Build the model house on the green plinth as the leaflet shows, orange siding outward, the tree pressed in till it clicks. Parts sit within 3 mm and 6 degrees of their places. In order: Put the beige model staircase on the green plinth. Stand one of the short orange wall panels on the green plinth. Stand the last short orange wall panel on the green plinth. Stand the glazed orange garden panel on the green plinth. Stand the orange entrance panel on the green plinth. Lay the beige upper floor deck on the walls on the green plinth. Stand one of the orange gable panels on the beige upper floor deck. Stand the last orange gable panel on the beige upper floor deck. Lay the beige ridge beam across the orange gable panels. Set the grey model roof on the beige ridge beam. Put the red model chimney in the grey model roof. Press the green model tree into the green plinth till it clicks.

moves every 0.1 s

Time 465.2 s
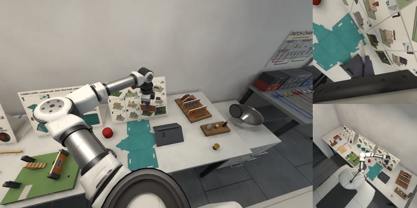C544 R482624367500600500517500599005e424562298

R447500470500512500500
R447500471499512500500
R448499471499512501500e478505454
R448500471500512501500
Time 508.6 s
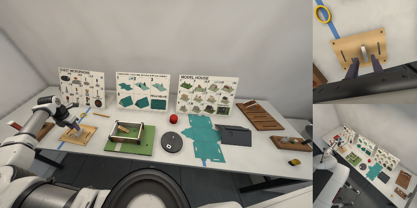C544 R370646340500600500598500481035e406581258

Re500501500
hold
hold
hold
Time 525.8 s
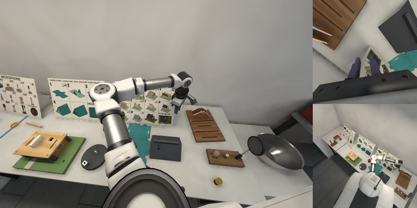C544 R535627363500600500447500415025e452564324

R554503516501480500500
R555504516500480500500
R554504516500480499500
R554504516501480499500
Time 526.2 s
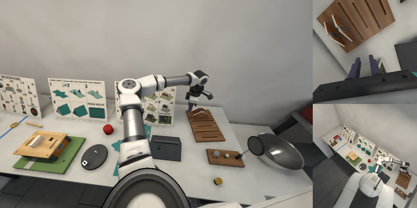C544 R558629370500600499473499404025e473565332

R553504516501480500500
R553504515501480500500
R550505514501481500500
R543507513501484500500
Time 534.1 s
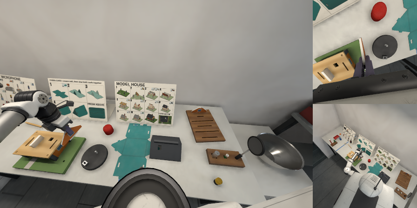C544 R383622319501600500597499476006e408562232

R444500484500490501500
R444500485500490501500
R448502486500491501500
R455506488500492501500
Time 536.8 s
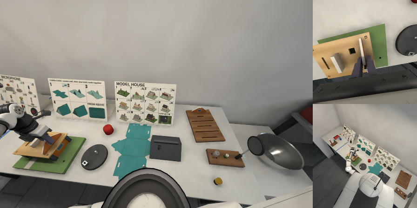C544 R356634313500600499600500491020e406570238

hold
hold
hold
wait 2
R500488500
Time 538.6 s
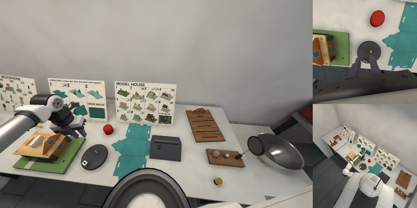C544 R406622315500600500597500526026e410557225

R559503511500487499500
R558503514500488499500
R557503516500488499500e497495528
R556503517500488499500e497495533
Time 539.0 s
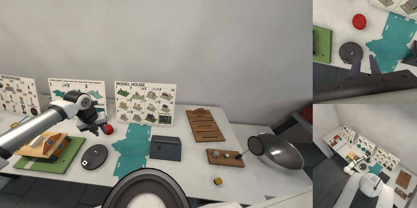C544 R430623321500600500591500542026e410553233

R556503518500488500500e498494538
R556502518500488500500e501492542
R556502518500488500500
R556502518500488499500
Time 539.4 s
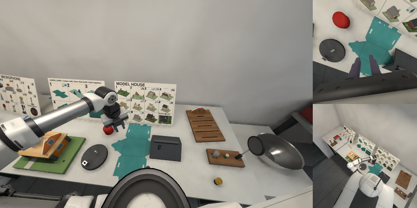C544 R452624328500600500582500557026e410550250

R556503518500488499500e505503551
R556503518500488499500e506512553
R556503519500488500500e510510555
R555503519500488500500e518500555
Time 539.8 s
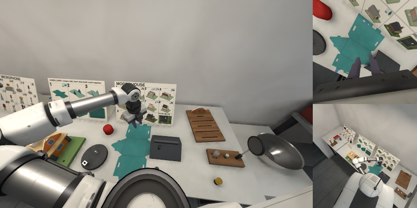C544 R475625336500600500572500570026e413552272

R555502518500488500500e524495554
R555502518500488500500
R556502518501488500500
R556502519501488500500
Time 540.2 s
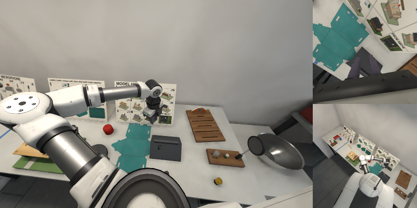C544 R498626343500600500559500581026e425550294

R556503519500488499500
R555503520500488499500
R554503521500488500500
R554502523501488500500
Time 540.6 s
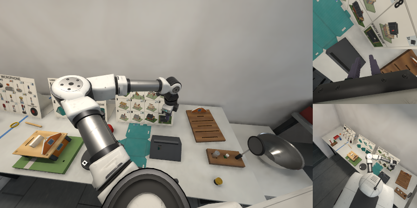C544 R520627351500600499544501590026e441549312

R553502525501488500500e546507535
R552502528500488499500
R551503530500488499500
R550503531501489500500
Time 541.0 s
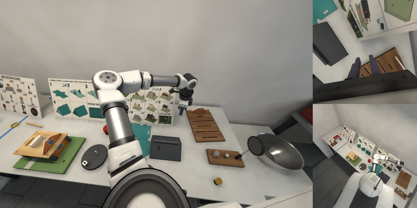C544 R542628362500600499528501596026e461553325

R550502531501489500500
R550502531501488500500
R550503532501488500500
R549503532501488500500
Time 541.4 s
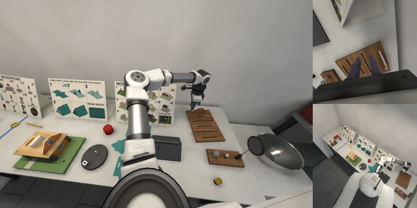C544 R562630375500600499512501599026e483557333

R549503532501488500500e562512506
R546504530501489500500e560513501
R541505526501490499500
R526512517501494499500
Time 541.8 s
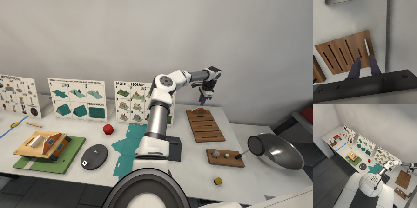C544 R579631385500600499498501600026e508563334

R511518509
R501514504
hold
R500500500
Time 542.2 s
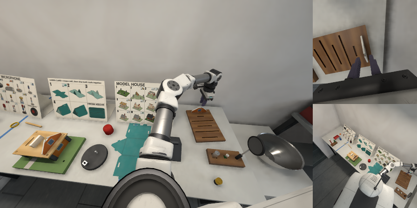C544 R584636389500600500495500600026e512566334

hold
hold
R499511499
R499522499499500500495
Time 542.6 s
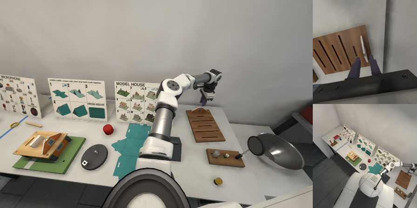C544 R584637389500600500495500600026e512567334

R500529499
R501527500
R500525499
R499521500
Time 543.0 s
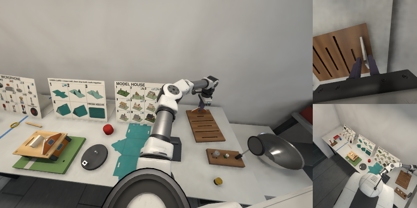C544 R584647388500600499495501600021e513573335

R500514500
hold
R500500500
R500499500500500500479
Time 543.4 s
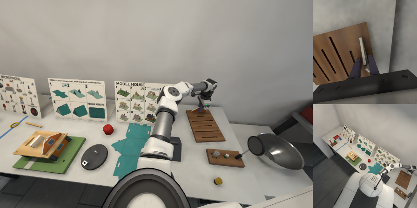C544 R584652388500600499495501600021e513575335

hold
hold
hold
hold
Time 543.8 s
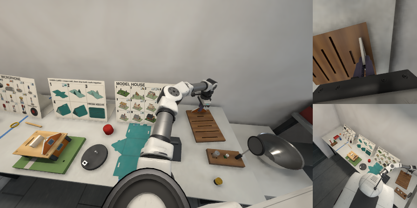C544 R584651388500600499495501600006e513575335

hold
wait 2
R500491500
R500480500
R500468500
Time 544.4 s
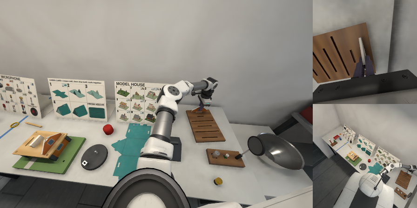C544 R584648388500600499495501600006e513573334

R499464500
R499466500
R500474500
R501485500
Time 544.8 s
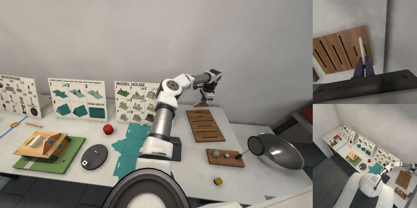C544 R584635388500600499495501600006e512566334

hold
hold
hold
R499491496
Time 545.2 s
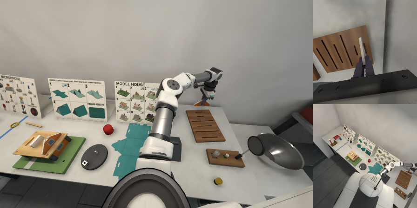C544 R584633388500600499495501600006e512565334

R499481491
R498469486
R498463483
R498456481
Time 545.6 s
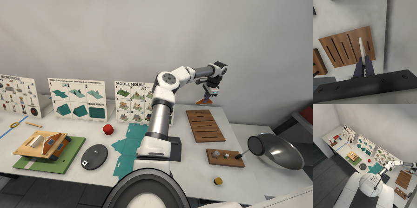C544 R583621382501600500495500600006e508558333

R498454480500500501500
R498456481
R499462483
R499470487
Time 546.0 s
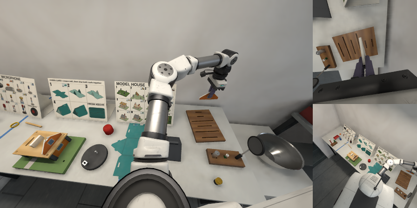C544 R583604375500600500495500600006e504548331

R499478491
R500489495
R500496498
hold
hold
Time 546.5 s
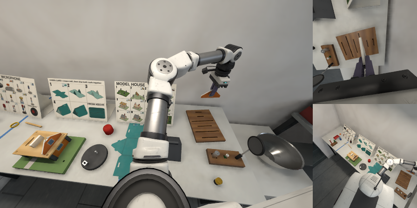C544 R582599373500600500495500600006e504544329

hold
B500503500
B501507500
B502512500
B503516500
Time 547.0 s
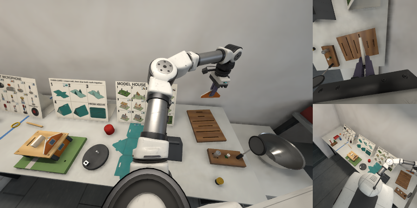C544 R582599373500600500495500600006e504545330

B503520500
B503523500
B504526499
B504529499
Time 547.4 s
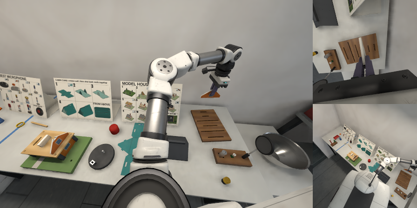C544 R582599373500600500495500600006e504545330

B505533499
B505536500
B506539500
B506540500
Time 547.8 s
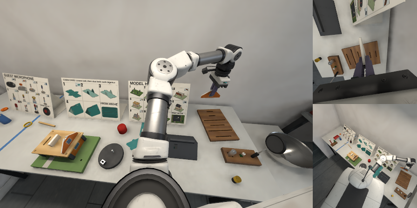C544 R582599373500600500495500600006e504545330

B506542499
B506544499
B507546500
B507547500
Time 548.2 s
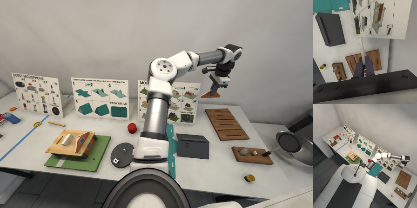C544 R582599373500600500495500600006e503545330

B507548500
B507548499
B507548499
B507547499
